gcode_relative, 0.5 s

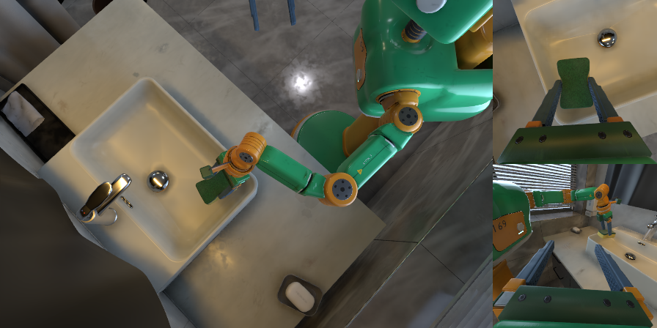R 347 -89 305, -14 97 -18, 99 14 -2, 80. L 500 301 182, 39 22 -89, 48 -88 0, 51. Camera 414 422 1109, 1 -19 -98, -100 1 -1

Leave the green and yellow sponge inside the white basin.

T2 G91 G1 X51.5 Y-4.1 Z-76.0 A-0.2 B0.1 C-3.7 S49.5
